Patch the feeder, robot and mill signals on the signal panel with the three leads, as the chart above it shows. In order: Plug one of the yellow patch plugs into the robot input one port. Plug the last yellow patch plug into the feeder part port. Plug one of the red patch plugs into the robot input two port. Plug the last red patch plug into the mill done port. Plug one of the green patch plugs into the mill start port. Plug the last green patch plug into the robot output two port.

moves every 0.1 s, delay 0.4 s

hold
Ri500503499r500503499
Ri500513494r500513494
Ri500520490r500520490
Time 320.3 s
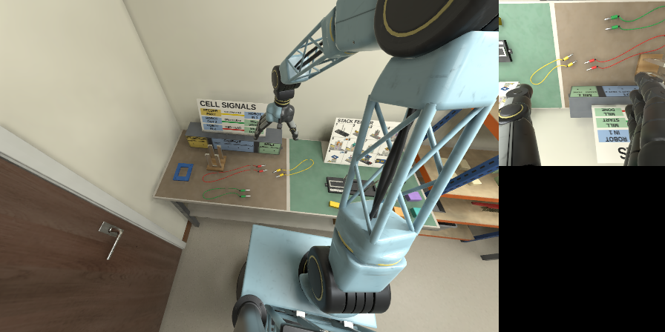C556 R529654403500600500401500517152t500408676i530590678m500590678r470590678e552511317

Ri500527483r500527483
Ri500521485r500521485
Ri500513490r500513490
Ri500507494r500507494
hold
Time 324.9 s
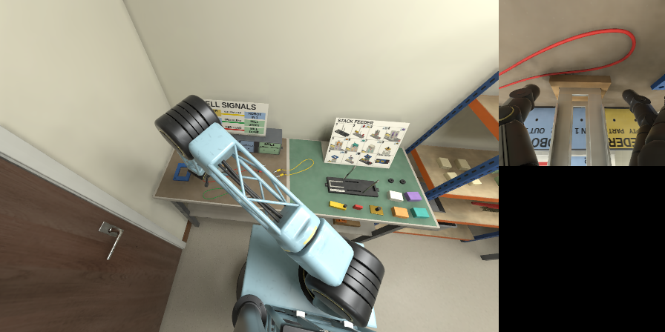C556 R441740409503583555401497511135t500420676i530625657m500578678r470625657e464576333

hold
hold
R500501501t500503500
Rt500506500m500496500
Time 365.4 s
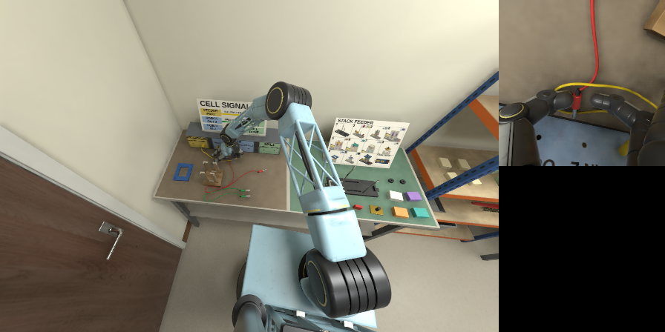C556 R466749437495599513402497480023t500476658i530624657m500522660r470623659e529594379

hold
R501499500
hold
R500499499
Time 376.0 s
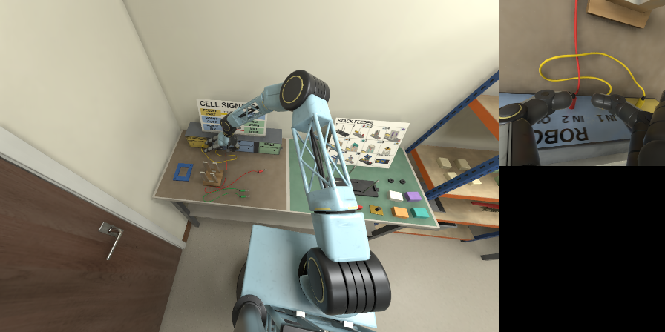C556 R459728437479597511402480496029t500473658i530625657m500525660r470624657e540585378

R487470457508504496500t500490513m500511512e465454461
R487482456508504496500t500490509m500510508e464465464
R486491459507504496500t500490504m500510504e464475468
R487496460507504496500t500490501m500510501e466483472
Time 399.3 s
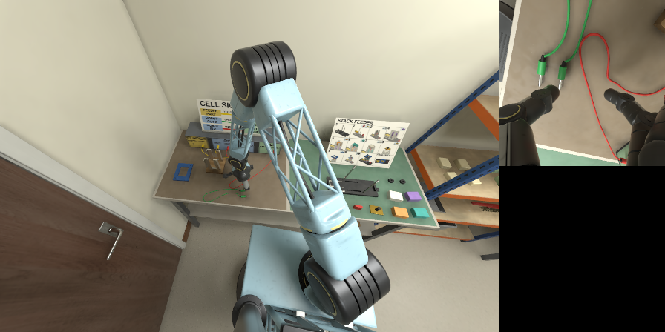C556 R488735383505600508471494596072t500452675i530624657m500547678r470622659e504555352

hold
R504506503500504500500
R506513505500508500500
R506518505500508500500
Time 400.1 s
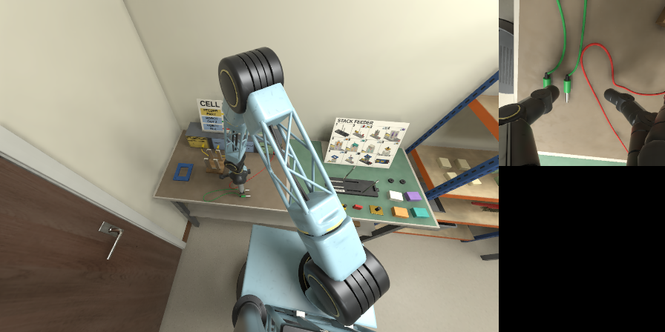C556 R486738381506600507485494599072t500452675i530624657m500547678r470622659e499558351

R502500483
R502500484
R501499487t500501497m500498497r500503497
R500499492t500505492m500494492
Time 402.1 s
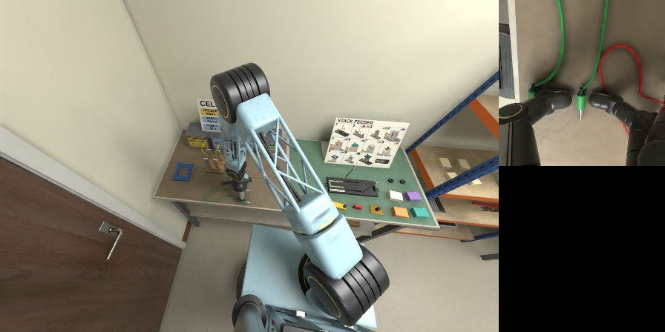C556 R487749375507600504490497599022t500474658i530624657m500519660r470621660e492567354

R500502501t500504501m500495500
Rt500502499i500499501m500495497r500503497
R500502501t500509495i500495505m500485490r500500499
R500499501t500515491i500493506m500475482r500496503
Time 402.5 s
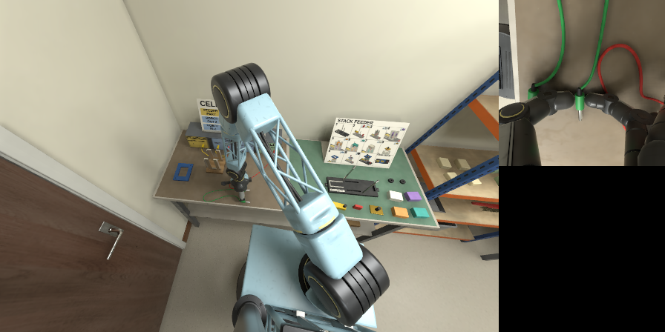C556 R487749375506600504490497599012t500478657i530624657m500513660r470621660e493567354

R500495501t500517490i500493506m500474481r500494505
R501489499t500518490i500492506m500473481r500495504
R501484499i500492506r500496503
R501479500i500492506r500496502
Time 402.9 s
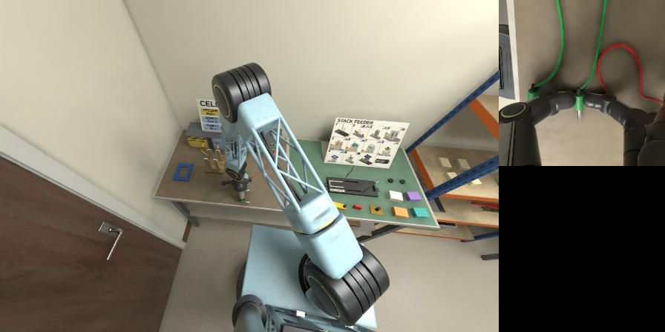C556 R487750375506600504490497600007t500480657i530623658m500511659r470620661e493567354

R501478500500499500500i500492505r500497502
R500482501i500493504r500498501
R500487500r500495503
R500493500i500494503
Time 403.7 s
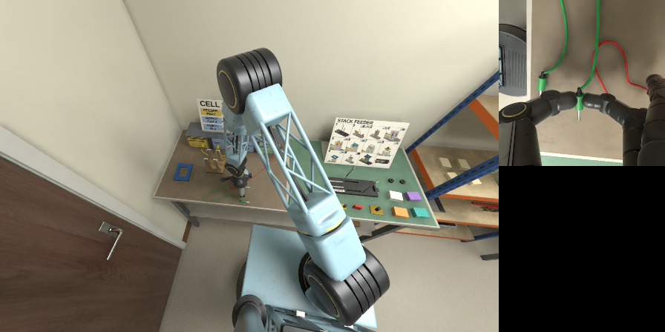C556 R487738375506600504490496599005t500481657i530605672m500510659r470607671e498557350

R507496510500492500500e516498508
R514493520500484500500i500498501r500499500
R521492530499478500500r500499500
R524492535499473500500r500498501
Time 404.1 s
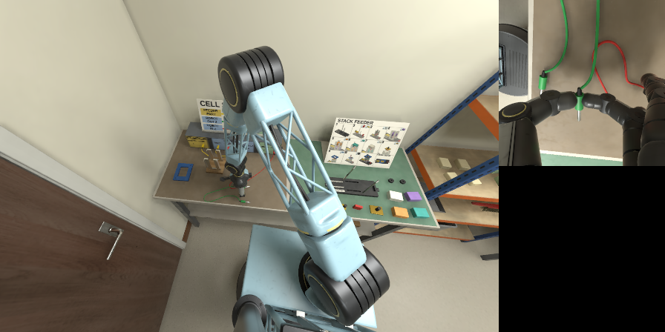C556 R487738375506600504490497599005t500481657i530598675m500510659r470602673e499556350

R526493537499471500500
R526495537499471500500r500497501
R526497538499470500500
R527500539500469500500
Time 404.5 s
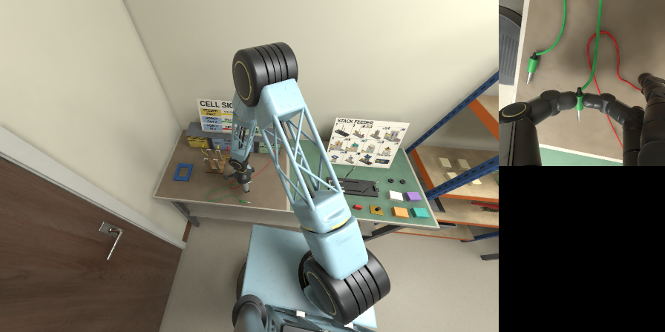C556 R492735382506600505470497595005t500481657i530595676m500510659r470599675e509555355

R528501539500469500500
R528502539500468500500
R528505539500469500500
R527510538500470500500
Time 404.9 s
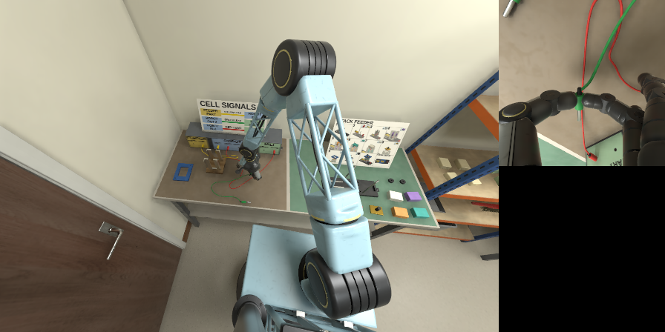C556 R502733398504600505433499574005t500481657i530595677m500510659r470595676e532557364

R523512534500475500500e542529511
R516511529501482500500e529525508
R509509523501490500500e516519506
R503507518e507516506
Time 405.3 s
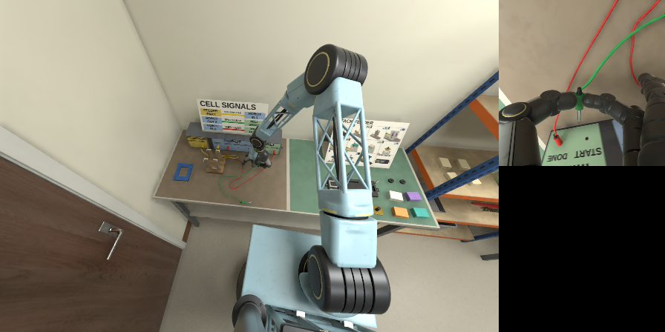C556 R514734414502600506407499537005t500481657i530595677m500510659r470595676e556565371

R500505513
R500503507501500500500
hold
hold
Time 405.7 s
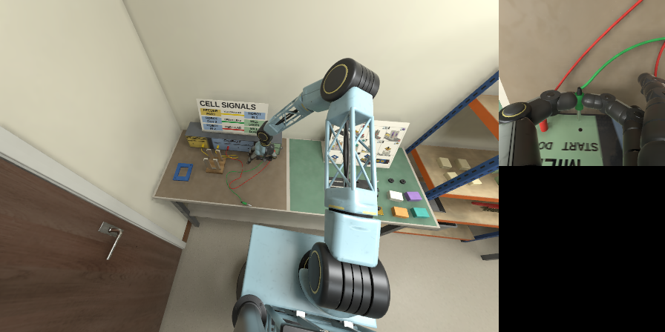C556 R521739427500600506400500510005t500481657i530595677m500510659r470595676e569576375

hold
R500499504500499500500
R499498508499499500500
R499499509499499500500
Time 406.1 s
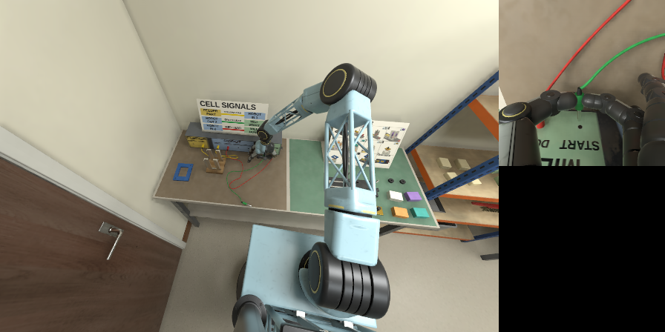C556 R521740430500600507400500509005t500481657i530595677m500510659r470595676e570579376

R500501506
R500500506
R500499506500499500500
R501500507500498500500
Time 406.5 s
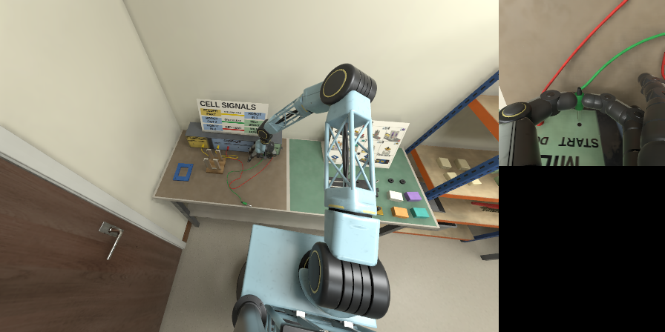C556 R521740432500600507400500508005t500481657i530595677m500510659r470595676e571580376

R501500507500497500500
R499500508500497500500
R498500507500497500500
hold
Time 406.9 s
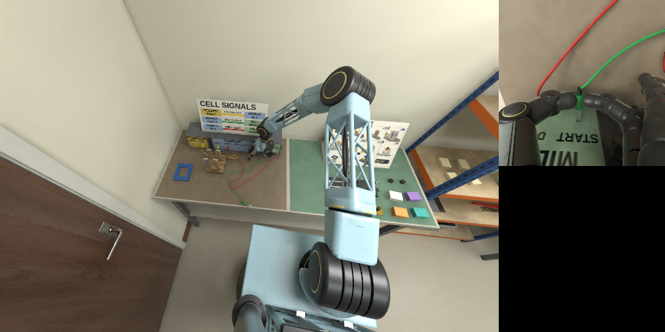C556 R521740435500600506400500507005t500481657i530595677m500510659r470595676e571582377

hold
hold
Rt500514492m500479487
Rt500505498m500492497
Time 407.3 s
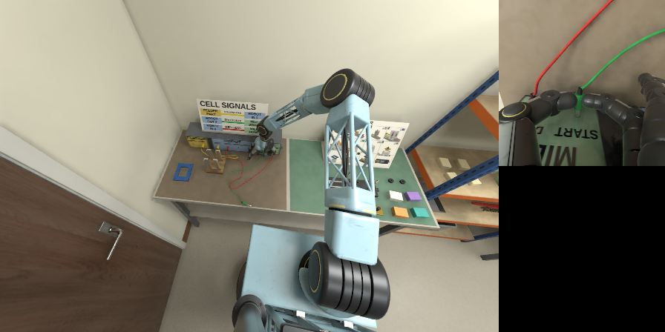C556 R521740437500600506400500503005t500481657i530595677m500509659r470595676e572584378

Rt500499500m500499500
Rm500500499
R500500501t500499499
Rm500500499
Rt500497499m500502499
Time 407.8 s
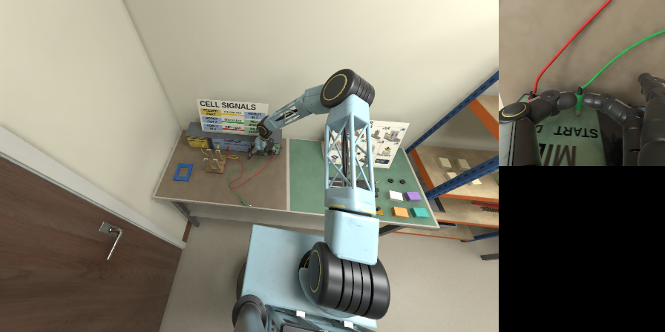C556 R521740438500600506400500503006t500481657i530595677m500510660r470595676e572584378

Rt500495500i500510495m500508499r500509496
Rt500494501i500517491m500510500r500516491
Rt500498501i500517490m500506501r500519489
Rt500501501i500516489r500524483
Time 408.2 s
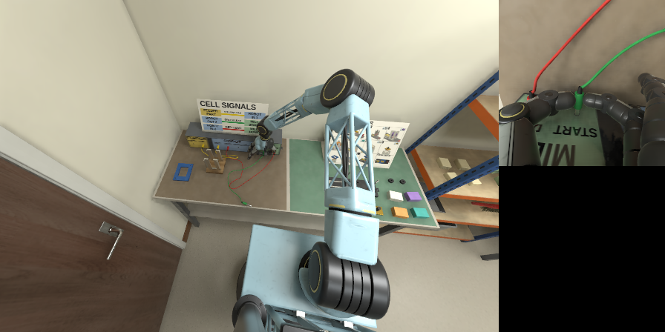C556 R521740438500600506400500502009t500479657i530595677m500511660r470595676e572584378

R499500497500499500500t500503501i500513490r500520484
R499500493501497500500t500505500i500511491m500499500r500513488
R499501489502496500500t500503500i500506495m500498499r500502498
R499502487502495500500t500505498i500499501m500492497r500495504
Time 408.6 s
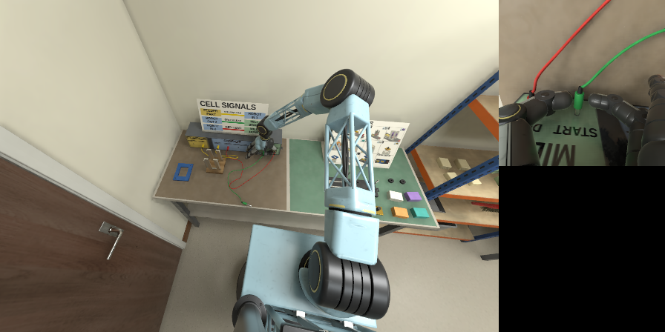C556 R521740438500600506400500502023t500474657i530609669m500520660r470609669e572584378

R500501490t500502500i500501499m500497500r500498502
R500500495500498500500t500504500m500496501
R501500498500499500500t500503501
Rt500504501
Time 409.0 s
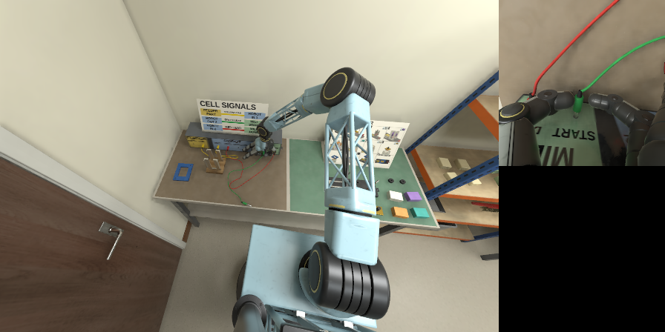C556 R520740436500600508400500499018t500478658i530623658m500519660r470627655e572582377

Rt500504498i500499501m500493497r500499500
Rt500508495i500493506m500485492r500495504
Rt500513492m500478486r500493506
Rt500511494i500492506m500482489r500492506
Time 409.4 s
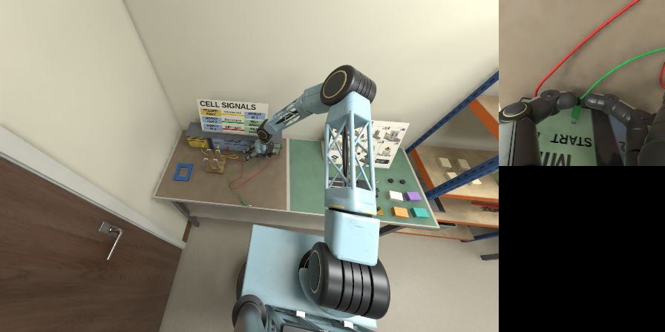C556 R520741433499600509400500495010t500481658i530624657m500514660r470624658e571581377

R501499504t500508497i500492506m500486492r500492506
R501499508i500492506r500492506
R502499511t500509496i500492505m500483489r500492505
R502499512t500511495i500492505m500479486r500492505
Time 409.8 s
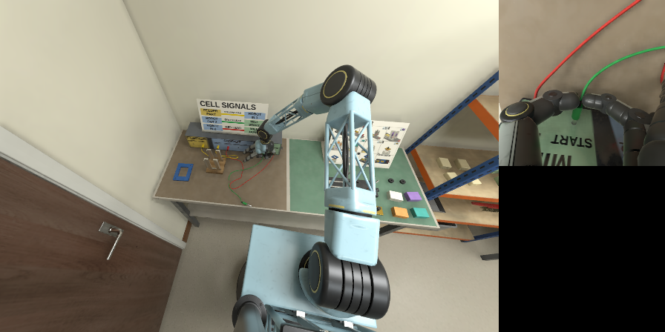C556 R520741433499600508400500495000t500486655i530619662m500509658r470620661e571581377

R502498514t500512494i500492505m500477484r500492505
R501499514t500514493i500492505m500474482r500492505
R501500514t500515491i500493504m500472479r500493504
R501500513i500496502r500496502
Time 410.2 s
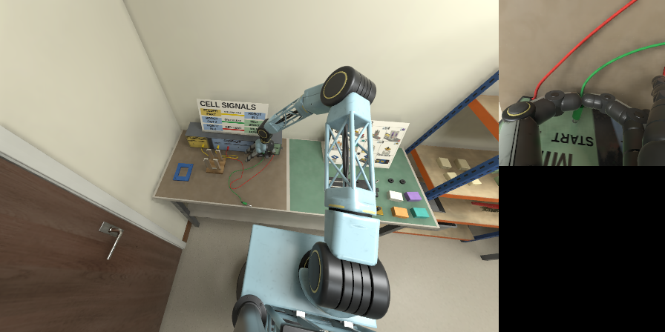C556 R521741435500600508400500495000t500488655i530610669m500510660r470610668e572582377

R501500514t500515492
Ri500498500r500498501e504506501
hold
R500500512i500497501
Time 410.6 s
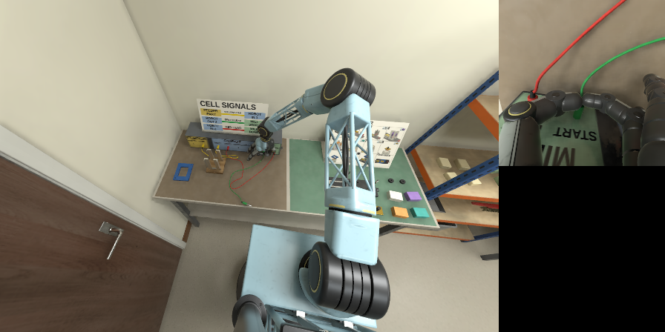C556 R521741438500600508400500495000t500489655i530600674m500510660r470600674e572584378

Rt500514492m500472480r500499500
R499500508t500508495i500506497m500480486r500506496
R499500505t500497501i500520489m500497496r500519488
R499500503t500488504i500522487m500510500r500523485
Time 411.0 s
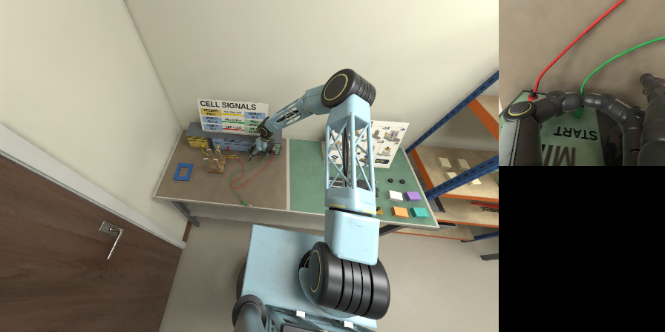C556 R521741439500600509400500495000t500489655i530597675m500510660r470598675e573584378

R499499503t500487504i500516489m500512500r500519487
R500499502t500487504i500512490m500513502r500511491
R500498498t500492501m500505501
R499490492t500498500r500502498
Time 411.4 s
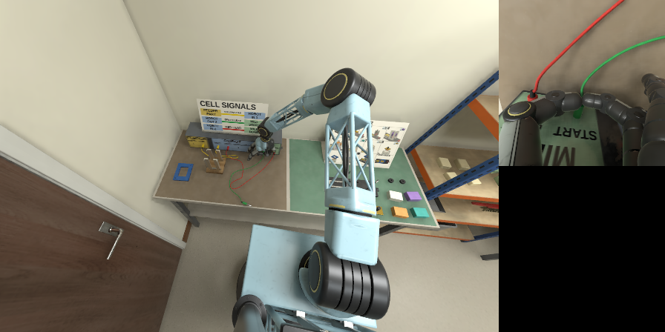C556 R521741438500600509400500495000t500488655i530604672m500510660r470604671e572583378

R497481486500502500500t500501499
R494479477500509500500t500502500
R491484468500517500500e482470490
R486491461499524500500
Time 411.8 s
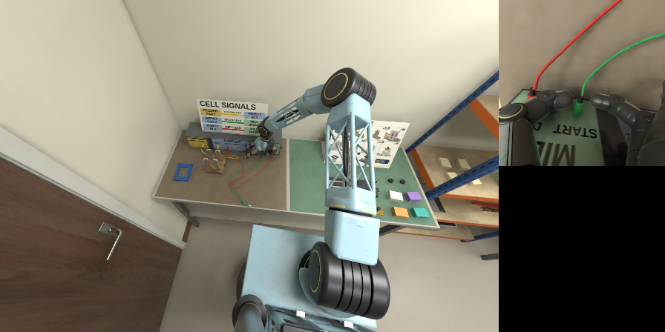C556 R521740438499600509400500495024t500475659i530622659m500522660r470623658e572583377

R484497457499528500500
R481500455499531500500
R480501455500532500500
R480500456500533501500
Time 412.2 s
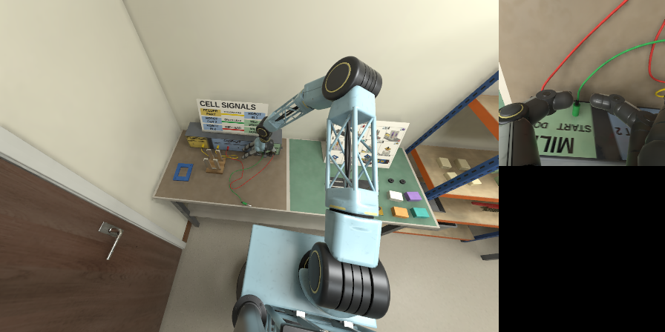C556 R519733429500600509400500507023t500476658i530624657m500522660r470625657e568572373

R482499455500533501500
R482498454499533500500
R481499454499533500500
R481501454500532500500
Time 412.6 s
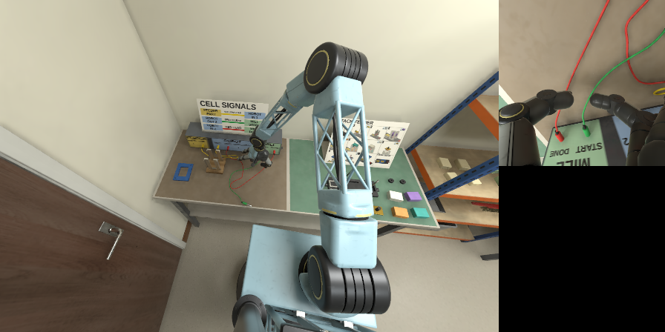C556 R512732411503600508413499549023t500476658i530624657m500522660r470624657e549561369

R482502454500532500500
R481504453500532500500
R482507454500533500500
R483511456500532500500
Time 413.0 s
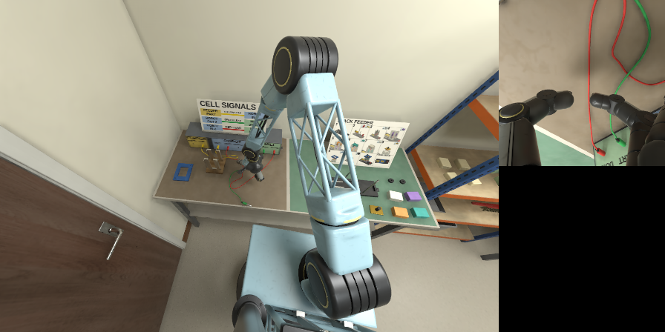C556 R504732392505600506446498584023t500476658i530624657m500522660r470624657e526554361

R484514458500530500500
R487513465500525500500
R490511474500518500500
R494507484500511500500
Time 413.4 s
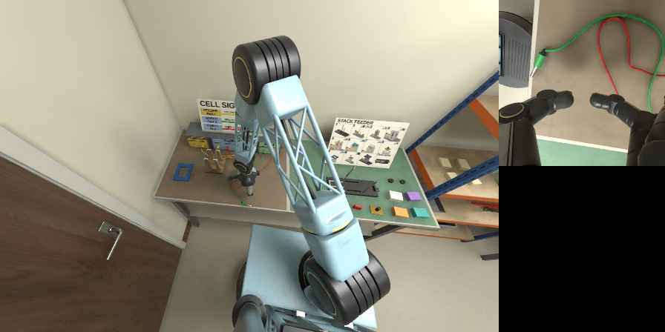C556 R496734373507600504490497599023t500476658i530624657m500522660r470624657e504552350

hold
hold
R500500500
R500500500500500500500
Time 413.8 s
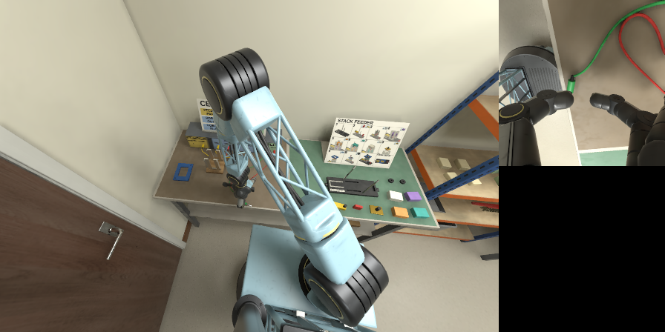C556 R491739358508600501527497596023t500476658i530624657m500522660r470624657e490555343

hold
R500503499
R500509498
R499515497
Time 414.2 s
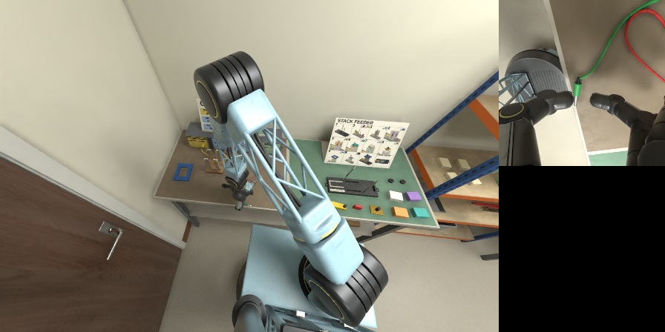C556 R490740357508600501531497595023t500476658i530624657m500522660r470624657e488556342

R499518497
R498517498
R499514499
R499509500t500503500m500496500
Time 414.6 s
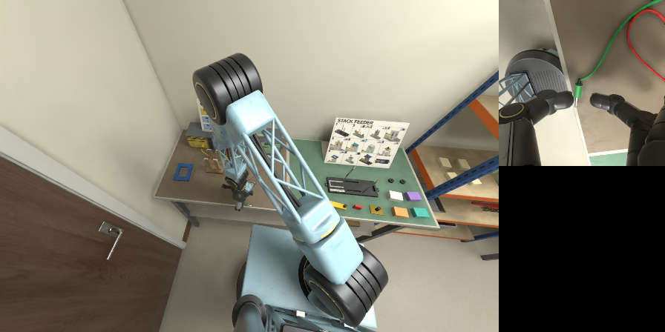C556 R490741356508600501531497595023t500476658i530624657m500522660r470624657e486558343

R500505500t500505500m500495500
R501502500t500504500m500495500
R502503500t500503500m500495500
R502502500500501500500t500503500m500495500
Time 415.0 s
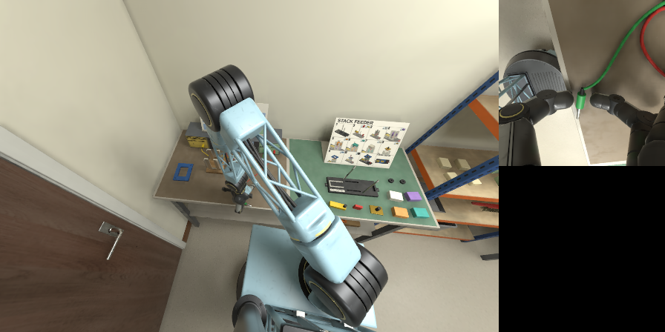C556 R489748355508600501531497595023t500476658i530624657m500522660r470624657e483564344

Rm500495500
R501501500t500498501m500499500
Rt500505497i500497503m500490494r500497503
R500499500t500512493i500494505m500480487r500493506
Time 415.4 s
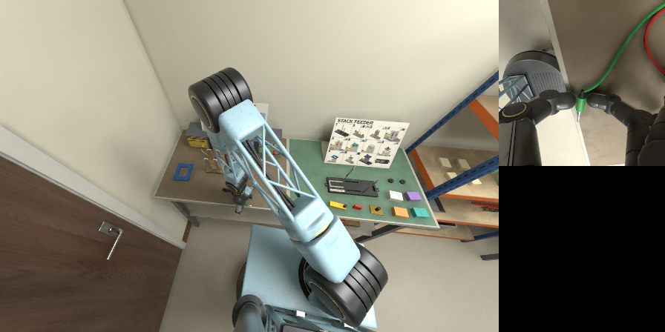C556 R489750355508600501531497595013t500480657i530624657m500516660r470624657e482565345

R500497500t500517490i500493506m500474481r500493506
R500492499t500517491i500492506m500473482r500492506
R501487499t500517491i500492506r500492506
R500482500i500492506r500492506
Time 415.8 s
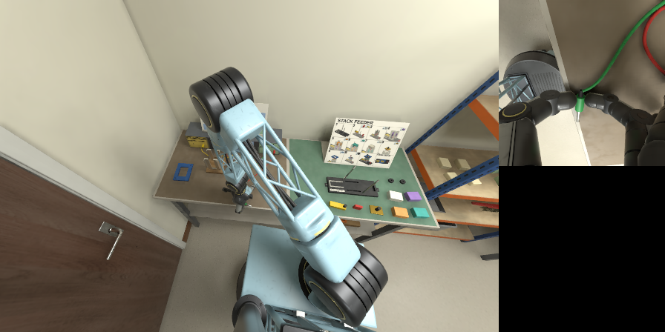C556 R490750355508600501532497595009t500481657i530624657m500513659r470624657e483565345

R500479501i500492505r500492505
R499479501i500492505m500473481r500492505
R500483500500500500500i500492505r500492505
R501490499i500492505r500492504
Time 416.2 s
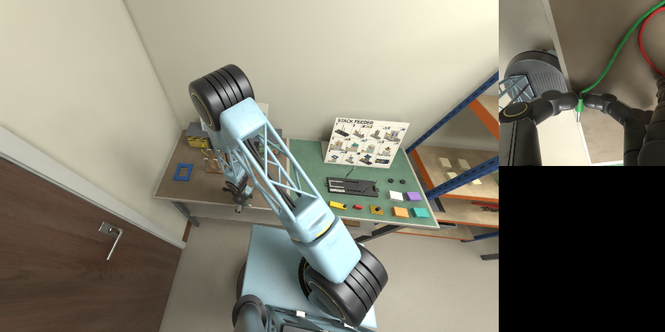C556 R490747355508600501532497595005t500483656i530615665m500511659r470614665e484562344

R501496500i500492504
hold
Ri500496501r500495502
Ri500497501
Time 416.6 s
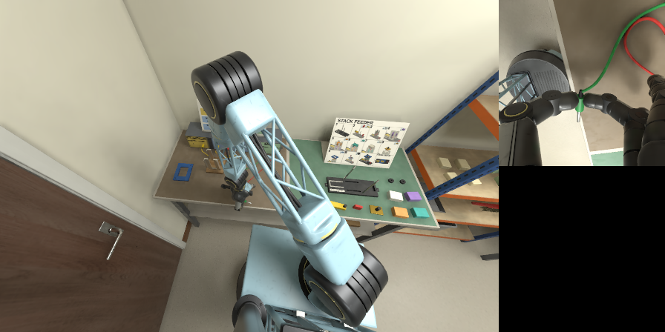C556 R489739355508600501532496595005t500483656i530605671m500511659r470605672e487555341

R500498506500495500500
R500495516501488500500
R501492528502480500500
R502491535503473499500
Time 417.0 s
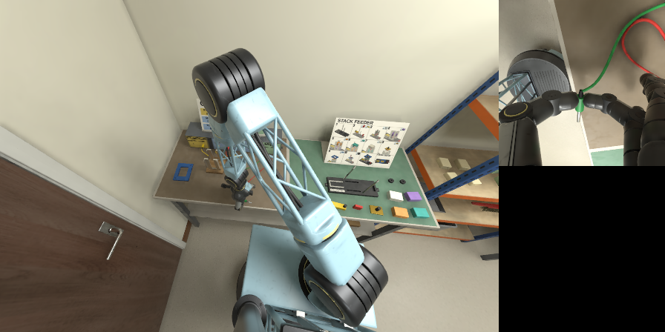C556 R490738355508600501532496595005t500483656i530597675m500511659r470598675e488554341

R503491541503469499500e518496509
R504493545503468500500e524498515
R505496546503467501500e526501518
R504497545504467501500e527503519
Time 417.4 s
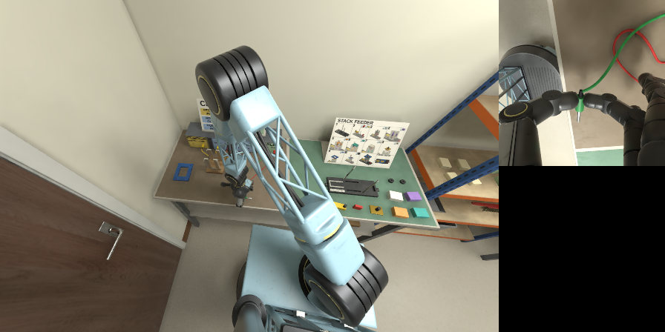C556 R490736361507600504516495599005t500483656i530595676m500511659r470595676e490553342

R504498543504468501500e532504521
R505499543503469502500e538506524
R505500543503471502500e542508525
R503501540502472502500e545511524
